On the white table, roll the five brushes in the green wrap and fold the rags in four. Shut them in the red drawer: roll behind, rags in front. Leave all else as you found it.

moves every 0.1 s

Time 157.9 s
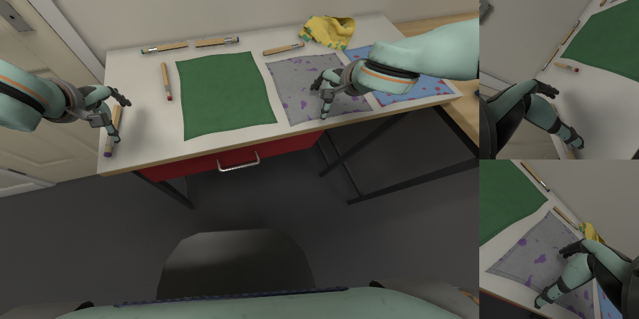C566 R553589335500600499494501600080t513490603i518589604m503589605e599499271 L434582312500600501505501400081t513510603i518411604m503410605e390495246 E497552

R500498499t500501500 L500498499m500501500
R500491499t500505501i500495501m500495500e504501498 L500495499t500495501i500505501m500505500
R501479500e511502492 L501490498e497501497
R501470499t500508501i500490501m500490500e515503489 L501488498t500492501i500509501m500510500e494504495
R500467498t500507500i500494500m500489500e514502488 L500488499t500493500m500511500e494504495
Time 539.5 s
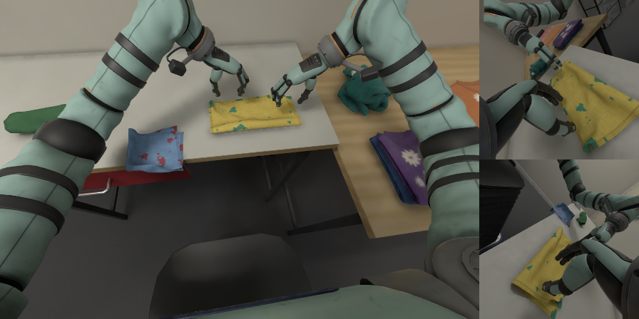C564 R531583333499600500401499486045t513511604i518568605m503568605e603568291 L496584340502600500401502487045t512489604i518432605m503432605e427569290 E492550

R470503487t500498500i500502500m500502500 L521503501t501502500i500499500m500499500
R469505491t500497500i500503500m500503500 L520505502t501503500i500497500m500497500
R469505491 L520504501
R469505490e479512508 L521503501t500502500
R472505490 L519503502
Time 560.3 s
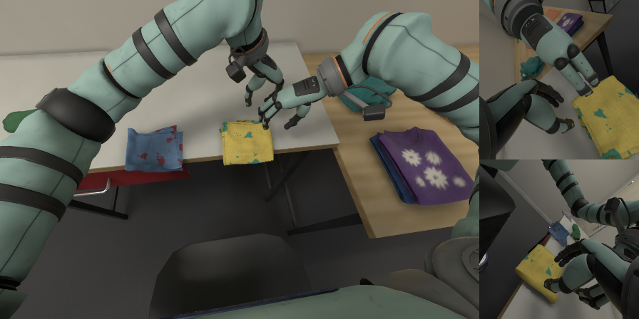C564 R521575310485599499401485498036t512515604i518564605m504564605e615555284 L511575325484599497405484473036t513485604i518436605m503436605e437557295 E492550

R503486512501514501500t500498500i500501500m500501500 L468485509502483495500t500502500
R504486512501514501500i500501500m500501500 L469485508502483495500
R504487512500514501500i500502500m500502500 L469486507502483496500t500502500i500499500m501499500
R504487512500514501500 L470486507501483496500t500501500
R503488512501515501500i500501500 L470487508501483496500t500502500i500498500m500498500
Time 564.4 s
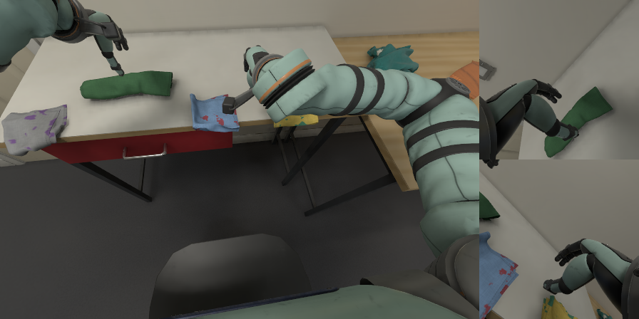C564 R508569338494591542488458590040t512513604i518566605m504566605e588556308 L436564344498599514513514402060t512497605i518424605m503424605e389552273 E492550

B463556500
B464555500
B466551500
B468547500
B472542500
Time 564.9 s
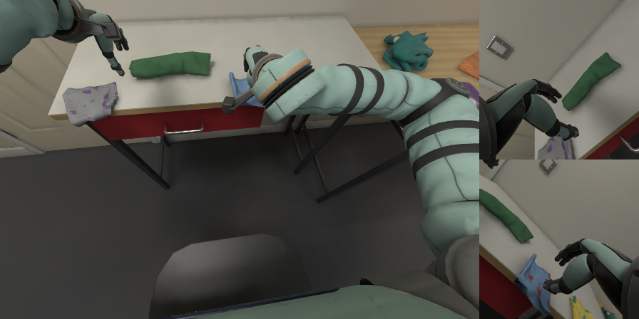C564 R508569338494591542488458590040t512513604i518566605m504566605e588556308 L436564344498599514513514402060t512497605i518424605m503424605e389552273 E492550

B476536499
B481529499
B486521500
B491513500
hold
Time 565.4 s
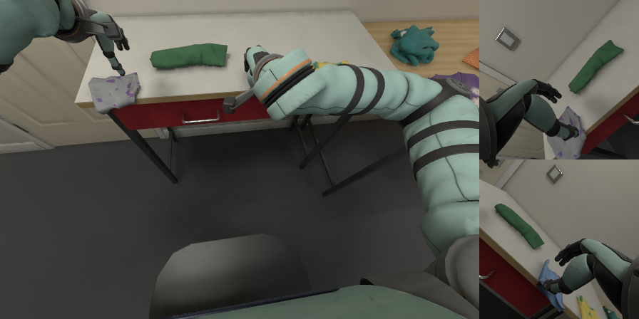C564 R508569338494591542488458590040t512513604i518566605m504566605e587556307 L437564345498599514513514402060t512497605i518424605m503424605e387552272 E492550

hold
hold
hold
hold
hold
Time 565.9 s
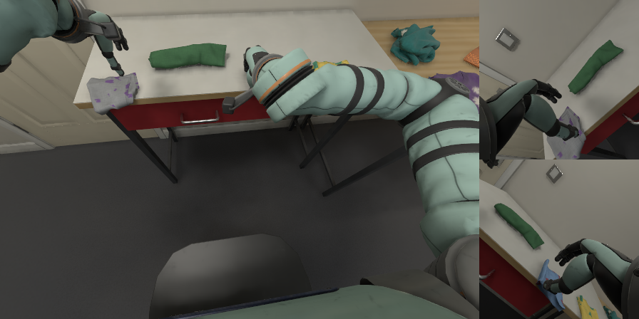C564 R508569338494591542488458590040t512513604i518566605m504566605e586556306 L436564344498599514513514402060t512497605i518424605m503424605e386552271 E492550

hold
hold
E502500
E517500
E536500
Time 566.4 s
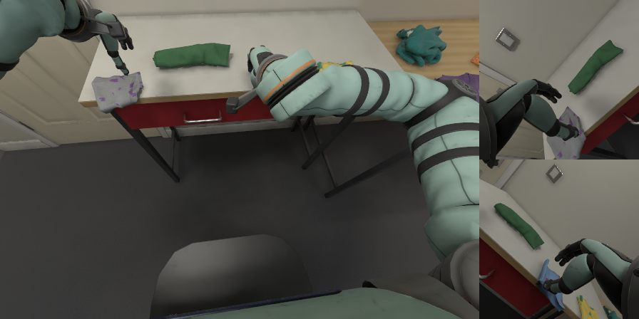C564 R512569337496591542491458590040t512513604i518566605m504566605e588556303 L440564346498599514510514401060t512497605i518424605m503424605e387552275 E494550

E546500
E537500
hold
hold
hold
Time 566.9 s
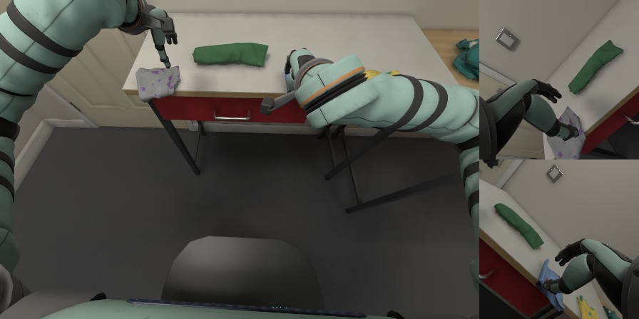C564 R527569334502591542504458591040t512513604i518566605m504566605e598556289 L458564354500599514495514401060t512497605i518424605m503424605e395552291 E503550

hold
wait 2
R490509499502500500500t501501500i500498500m500498500
R479520499504500500500t501505500i500497500
R475525499505500500500t500502500i500498500m500497500
R474524500505500500500t500505500i500497500
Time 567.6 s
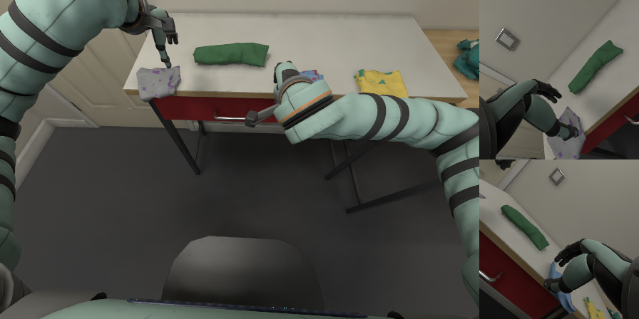C564 R520577335502589546504454589035t513516605i518563605m504564605e591563291 L458564354500599514495514401060t512497605i518424605m503424605e395552291 E503550

R474524500505500500500t501513498i500491499m500495499
R474525499505500500500t500501500i500499500m500499500e477514504
R474525499505500500500t500506499i500496499m500496499e477512504
R475524500504499500500t499496500i500501500m500499500e477511503
R478523503503499500500t500497500e480508503
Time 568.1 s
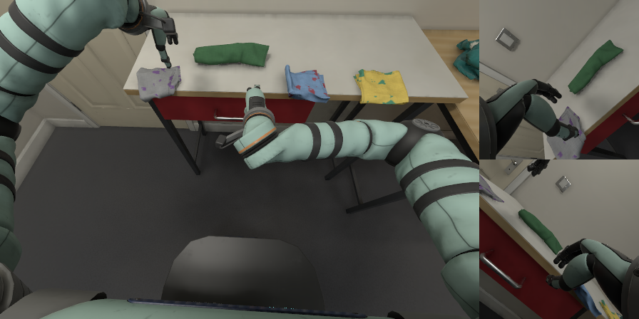C564 R506591336503584554504446584024t513523604i518558605m504560605e578572293 L458564354500599514495514401060t512497605i518424605m503424605e395552291 E503550

R481522507t500497501i500502501e482503503
R482522509502500500500i500501501e482502503
R481522509e481502502
R481523509501499501500i500499500e480502502
R482522510502499501500e480501502
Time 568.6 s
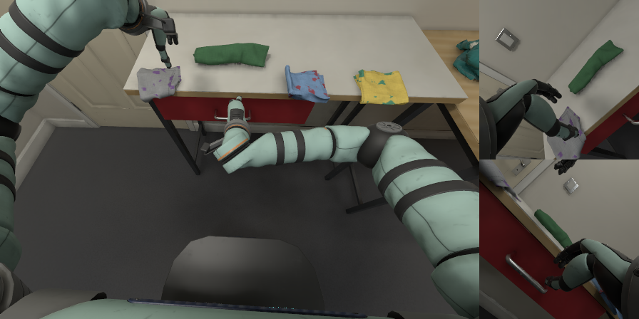C564 R495605341503583556504444583027t513520605i518560606m504560605e567575294 L458564354500599514495514401060t512497605i518424605m503424605e395552291 E503550

R489518510
R496513509
R499511509
R499510508
R499505504
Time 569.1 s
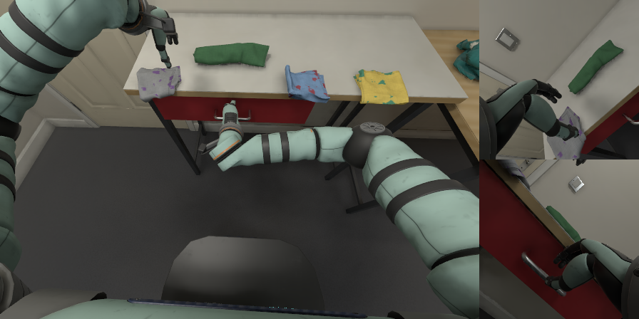C564 R491614347503582557504443582027t513520605i518559605m504560605e561576294 L458564354500599514495514401060t512497605i518424605m503424605e395552291 E503550

R500500501
hold
hold
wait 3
R502498499
hold
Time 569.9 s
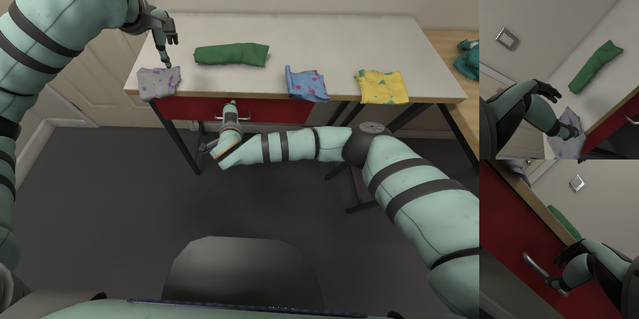C564 R491614347502582557504443582027t513520605i518559605m504560605e562575294 L458564354500599514495514401060t512497605i518424605m503424605e395552291 E503550

hold
hold
R501502501
R501505503
R501507504
R501507504e496498502
